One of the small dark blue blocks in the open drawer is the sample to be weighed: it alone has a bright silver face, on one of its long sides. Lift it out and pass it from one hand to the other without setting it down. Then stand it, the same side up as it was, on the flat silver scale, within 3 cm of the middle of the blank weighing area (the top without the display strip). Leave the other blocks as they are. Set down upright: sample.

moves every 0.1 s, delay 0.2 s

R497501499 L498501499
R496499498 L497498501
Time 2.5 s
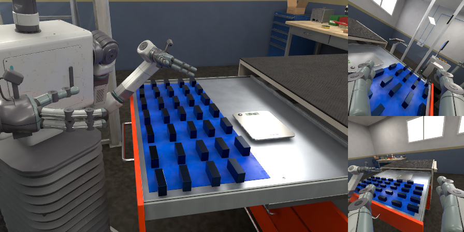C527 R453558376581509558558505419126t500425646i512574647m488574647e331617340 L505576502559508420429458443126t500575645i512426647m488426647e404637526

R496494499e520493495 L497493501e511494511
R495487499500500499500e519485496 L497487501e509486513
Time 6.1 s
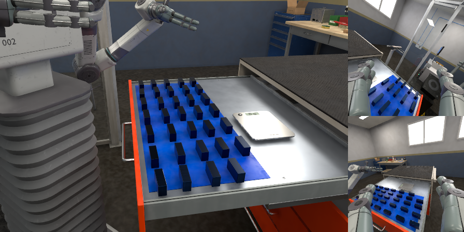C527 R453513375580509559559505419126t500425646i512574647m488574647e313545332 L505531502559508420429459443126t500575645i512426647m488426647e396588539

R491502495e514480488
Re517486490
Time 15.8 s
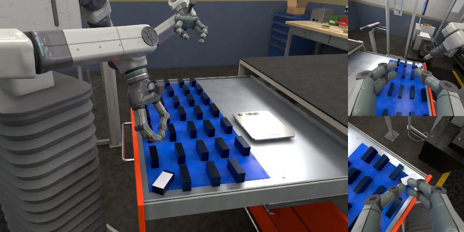C527 R489593404534589470435500424007t500488644i512512646m488512646e403528348 L516546491519540410404487474038t500528645i512473647m488473647e427578560

R496502499500500500500t500493500i500507500m500507500 L497501500500500500500
R497504498500499500500t500488500i500512500m500512500
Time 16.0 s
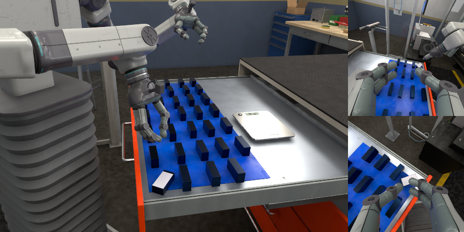C527 R489593404534589470435500424012t500485645i512514646m488514646e403527348 L516546491519540410404487474038t500528645i512473647m488473647e428578560

R498506497501498501500t500484500i500517500m500517500
R498506496501497502500t500482500i500518500m500518500
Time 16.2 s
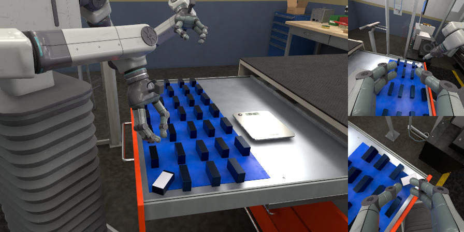C527 R489594404534589470435500424019t500481645i512517646m488517646e402527348 L516546491519540410404487474038t500528645i512473647m488473647e427578560

R498507496502496502500t500482500i500519500m500519500
R498508496502496502500t500482500i500519500m500519500
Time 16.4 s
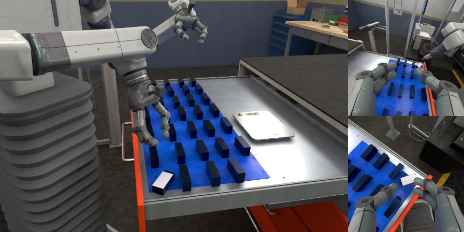C527 R489595403534590471436499423039t500471646i512527647m488527647e402528348 L516546491519540410404487474038t500528645i512473647m488473647e427578560

R498509496502495503500t500485500i500516500m500516500
R498510496502494504500
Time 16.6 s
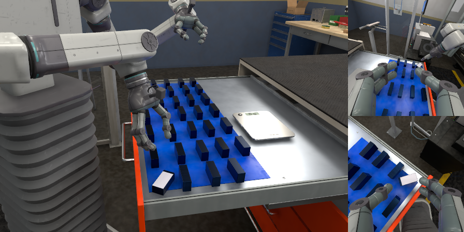C527 R489596402533591474439499421061t500460646i512538647m488538647e401528347 L516546491519540410404487474038t500528645i512473647m488473647e427578560

R498511495503493504500
R498511495503493504500
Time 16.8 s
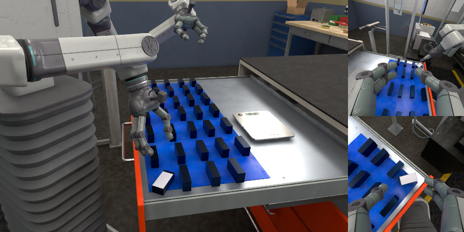C527 R489598402531592476442499418081t500451646i512548647m488548647e400529346 L516546491519540410404487474038t500528645i512473647m488473647e427578560

R498511495503494504500
R498511496503494503500
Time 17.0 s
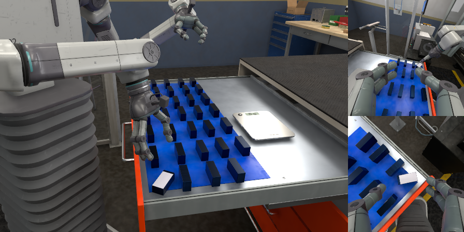C527 R489601401530593480447499415086t500448646i512551647m488551647e399530346 L516546491519540410404487474038t500528645i512473647m488473647e427578560

R499511496502494503500
R499510497502494503500
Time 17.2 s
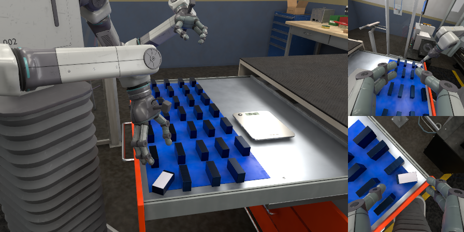C527 R489603400527595484451499413086t500448646i512551647m488551647e398531345 L516546491519540410404487474038t500528645i512473647m488473647e427578560

R499508498502495503500
R499508498502497502500
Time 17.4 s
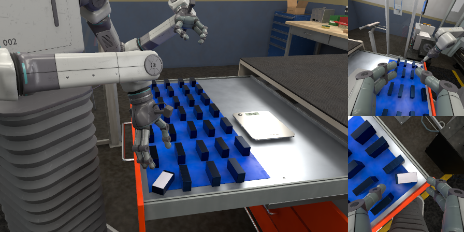C527 R489605400526596486455499411086t500448646i512551647m488551647e398532345 L516546491519540410404487474038t500528645i512473647m488473647e427578560

R499507499501498501500
R498507498
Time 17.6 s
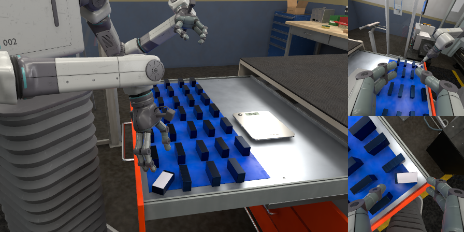C527 R489607399524596489458500409086t500448646i512551647m488551647e397533345 L516546491519540410404487474038t500528645i512473647m488473647e427578560

R498505499
hold
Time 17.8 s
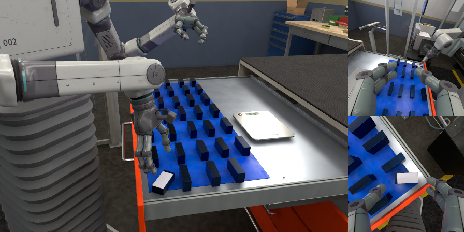C527 R489608399524597489459500409086t500448646i512551647m488551647e397534345 L516546491519540410404487474038t500528645i512473647m488473647e427578560

hold
R499506499
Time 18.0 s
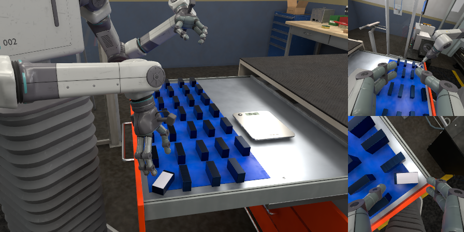C527 R489609399523597489459500409086t500448646i512551647m488551647e397535345 L516546491519540410404487474038t500528645i512473647m488473647e427578560

R500513498
R502519497
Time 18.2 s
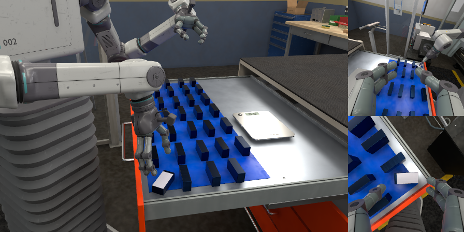C527 R489609399524597489459500409086t500448646i512551647m488551647e397535345 L516546491519540410404487474038t500528645i512473647m488473647e427578560

R503524496
R502524497
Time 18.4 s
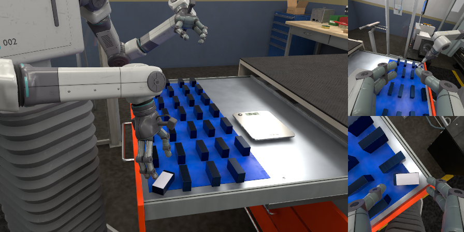C527 R490613399523597489459500409086t500448646i512551647m488551647e398536346 L516546491519540410404487474038t500528645i512473647m488473647e427578560

R501522498500499500500
R501516498
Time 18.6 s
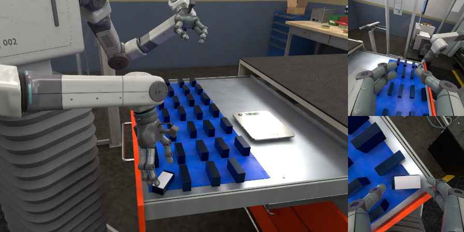C527 R491619398523597489459500409086t500448646i512551647m488551647e398538347 L516546491519540410404487474038t500528645i512473647m488473647e427578560

R500513498
R499507499
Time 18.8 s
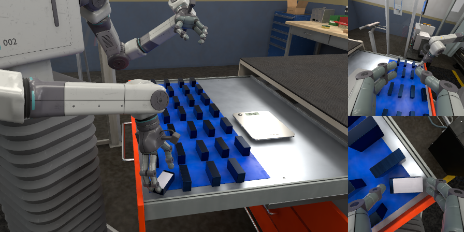C527 R492623398523597490460500409086t500448646i512551647m488551647e398540349 L516546491519540410404487474038t500528645i512473647m488473647e427578560

hold
R498500499
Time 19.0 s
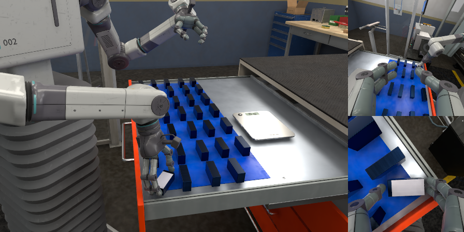C527 R492625398523597490460500409086t500448646i512551647m488551647e399541350 L516546491519540410404487474038t500528645i512473647m488473647e427578560

hold
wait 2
Rt500508500i500495500m500495500 L497501499
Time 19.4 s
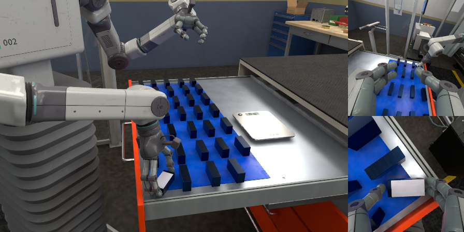C527 R492625398523597490460500409086t500448646i512551647m488551647e399541350 L516546491519540410404487474038t500528645i512473647m488473647e427578560

Rt500513500i500489500m500489500 L496504499
Ri500488500m500488500 L496506499500499500500
Rt500499500i500499500m500499500 L495507498499497501500
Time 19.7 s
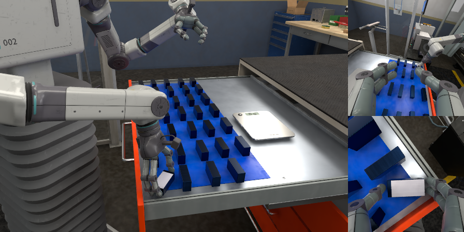C527 R492625398523597490460500409084t500449646i512550647m488550647e399541350 L516546491519540410404487474038t500528645i512473647m488473647e427578560

Rt500509499i500493500m500493500 L495508498499496501500
Rt500522496i500484498m500484498 L495507498498496501500
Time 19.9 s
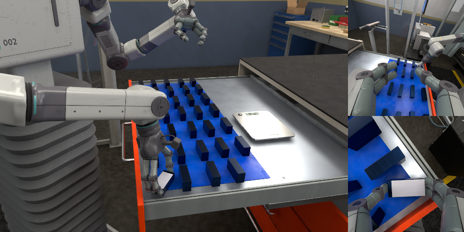C527 R492625398523597490460500409072t500456646i512545647m488545647e399541350 L516547490519540411405487473038t500528645i512473647m488473647e426579560

Rt500529494i500479497m500479497 L496507498498496502500
L495508498498495502500
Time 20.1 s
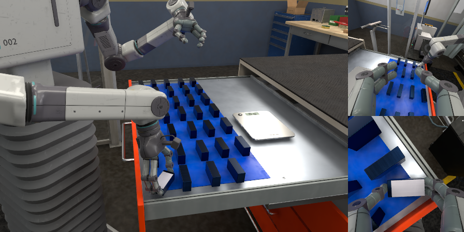C527 R492625398523597490460500409072t500455646i512545647m488545647e399541350 L515549490522540411406486470038t500528645i512473647m488473647e423580559

Rt500532493i500474496m500474496 L495509498498494502500
R498498499 L495509498498494502500
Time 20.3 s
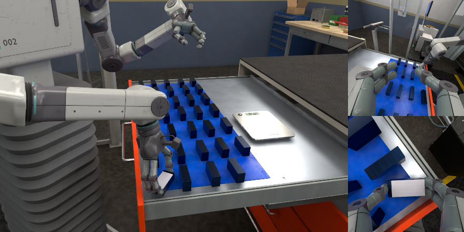C527 R492626398523597490460500409069t500457645i512544647m488543647e399541350 L515551490524539411407484468038t500528645i512473647m488473647e420581558

R498492499 L495510497498494502500
R499483499 L495510497497494502500
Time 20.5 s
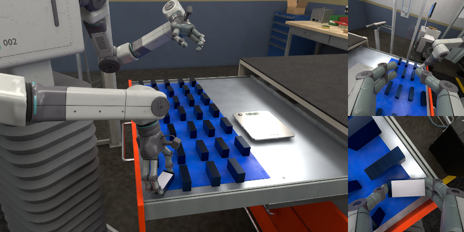C527 R492626398523597490460500409069t500457645i512543647m488543647e399541350 L515553489527538412409482464038t500528645i512473647m488473647e417582556

R499473499500501499500 L496510497497493503500
R498465499502502499500 L496510497498493503500
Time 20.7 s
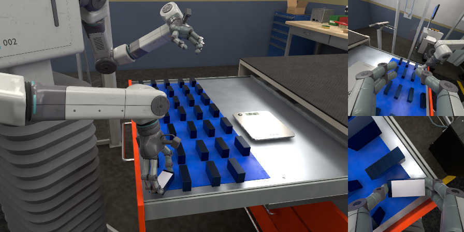C527 R492624398523597490460500409069t500458645i512543647m488543647e399541350 L514555489531537412411480460038t500528645i512473647m488473647e413583555

R497461500506505500500 L496510497498493502500
R498458499510509500500 L496510496497494502500
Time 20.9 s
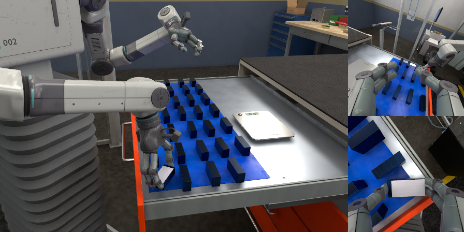C527 R492618397524597490459500409069t500458645i512543647m488543647e399538348 L514557488534536413413477456038t500528645i512473647m488473647e409584553

R500460501513512500500 L496511496497494502500
R502464504514512500500 L497511496498493502500
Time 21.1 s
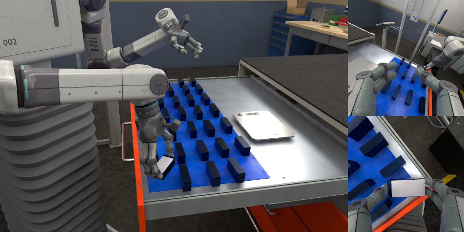C527 R492610398524597493456504410069t500458645i512543647m488543647e397535346 L514559487538536415416475452038t500528645i512473647m488473647e406585551

R506470512514512500500 L497510496498493503500
R510476518513512500500 L497509495498494503500
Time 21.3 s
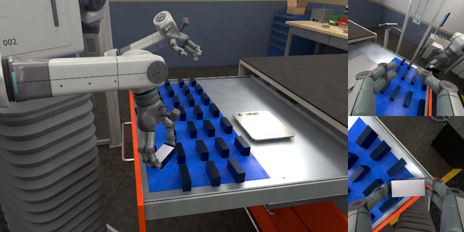C527 R493601398523597500448512415069t500458645i512543647m488543647e395534343 L514561487542534416419472449038t500528645i512473647m488473647e402585549

R513483523513512500500 L498510495498494502500
R515489526514512500500 L498510496497493502500
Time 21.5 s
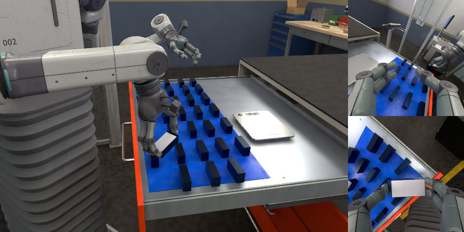C527 R494595400524597506443519420069t500458645i512543647m488543647e395534343 L514563486545534417422470445038t500528645i512473647m488473647e399586547

R516494527514512500500 L498510495497493502500
R516496528513512500500 L498510494498494502500
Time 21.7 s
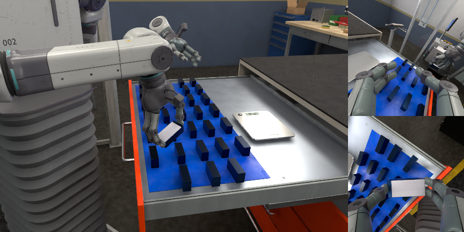C527 R498590406525596515434528431069t500458645i512543647m488543647e397534345 L514565485549534419426467442038t500528645i512473647m488473647e397586545

R516496529513512499500 L499509494498494503500
R516496528513512499500 L500509494498493503500
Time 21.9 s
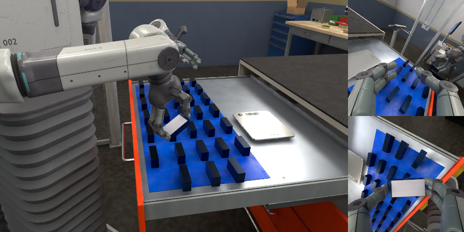C527 R502588412526594523428535440069t500458645i512543647m488543647e399536348 L514567484552533421430465438038t500528645i512473647m488473647e393586542

R516496528514512499500 L500508494498493502500
R516495528514513499500 L500508493497494502500
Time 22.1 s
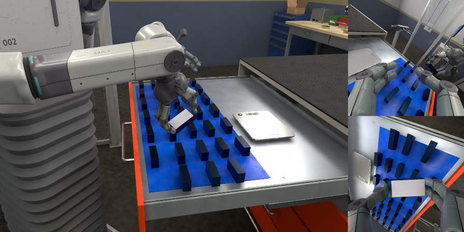C527 R506587419528591530423540451069t500458645i512543647m488543647e402539352 L515569482555533423433462436038t500528645i512473647m488473647e392587540

R515496528513513500500 L501508493497494502500e517509487
R516495528514512499500 L502508493498493502500
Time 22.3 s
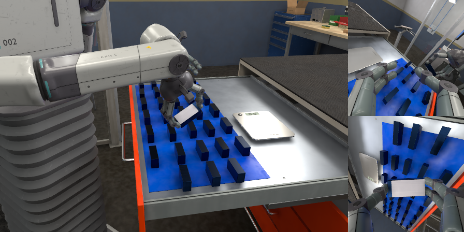C527 R510586425532588537419545463069t500458645i512543647m488543647e404541356 L515571481559533426438460433038t500528645i512473647m488473647e390587538

R515496528514512499500 L501507493498494502500
R515495529513512499500 L501506494498495502500
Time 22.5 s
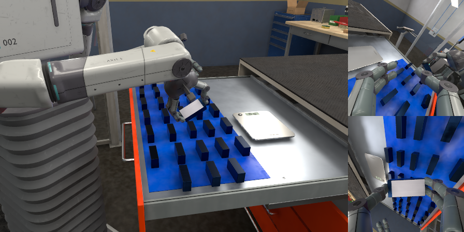C527 R514586432535584542415548476069t500458645i512543647m488543647e406543359 L516572480562532428442457431038t500528645i512473647m488473647e388587535

R515494530513512499500 L501505494498495502500
R515493530513512499500 L501505494499496502500
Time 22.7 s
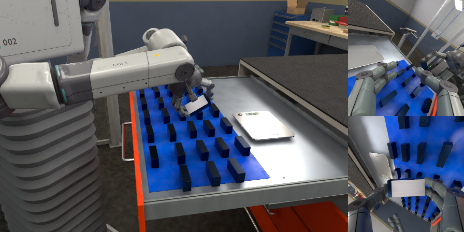C527 R518585438539579547414550489069t500458645i512543647m488543647e407545363 L517573479565532431446455429038t500528645i512473647m488473647e387588532

R514493531512510499500 L501505495499497501500
R514492532511509499500 L502504494499498501500
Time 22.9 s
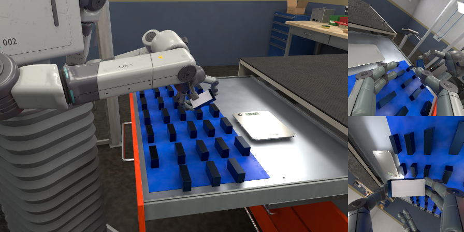C527 R521584444543575550414550499069t500458645i512543647m488543647e409547368 L518574478566532432448454428038t500528645i512473647m488473647e387588530

R511491528507505498500 L501504494500499501500
R506490523503502498500 L500503496
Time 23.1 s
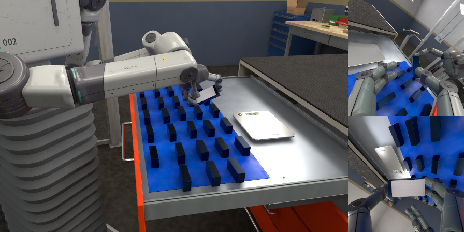C527 R527582452548569554414549513069t500458645i512543647m488543647e411548373 L519575476568532434452452427038t500528645i512473647m488473647e387589529

R500490514501500498500 L499502498
hold
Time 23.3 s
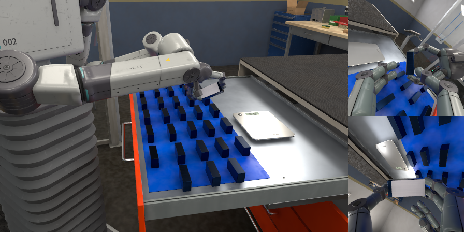C527 R530582458551566555415549521069t500458645i512543647m488543647e413548378 L520576475568533435453452426038t500528645i512473647m488473647e388589528

hold
hold
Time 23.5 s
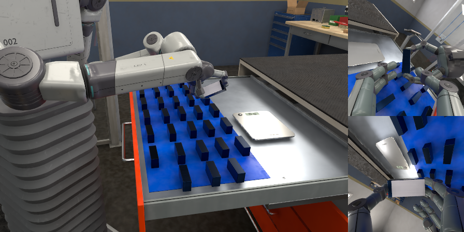C527 R532582460552566555415548522069t500458645i512543647m488543647e414547380 L521576475568533435453452426038t500528645i512473647m488473647e389589528

R493490508
hold
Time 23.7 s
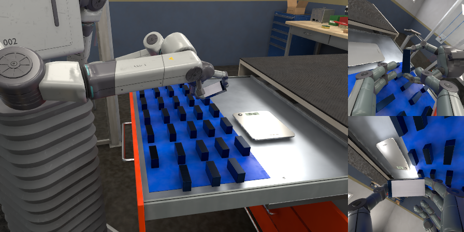C527 R532582460552566555415548522069t500458645i512543647m488543647e414547380 L521576475568533435453452426038t500528645i512473647m488473647e389589528

R493490508501498498500 L496502500
R493489509 L494503499
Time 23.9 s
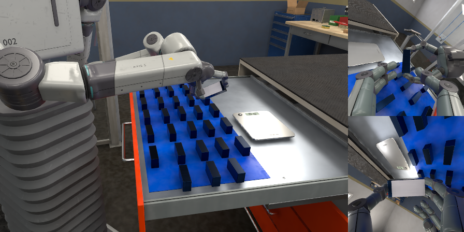C527 R532582460552566555415548522069t500458645i512543647m488543647e414547380 L521576475568533435453452426038t500528645i512473647m488473647e389589528

hold
R492489508
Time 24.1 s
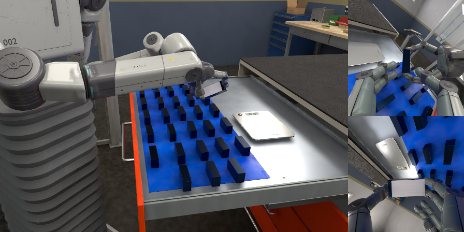C527 R532582460552566555415548522069t500458645i512543647m488543647e414547380 L521576475568533435453452426038t500528645i512473647m488473647e388589528

hold
hold
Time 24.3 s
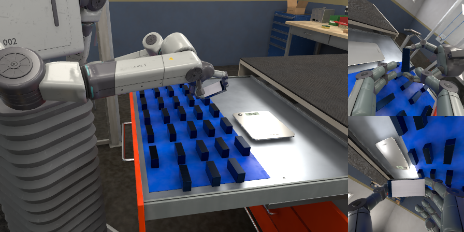C527 R532582460552565555415548522069t500458645i512543647m488543647e414547380 L520576475568533435453452426038t500528645i512473647m488473647e388589528

L501503496
L506505492499500500500
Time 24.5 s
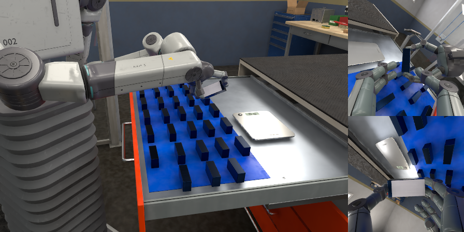C527 R532582460552565555415548522069t500458645i512543647m488543647e414547380 L520576475568533435453452426038t500528645i512473647m488473647e388589528

L511507487498500500500
L514509483498501500500e539512490
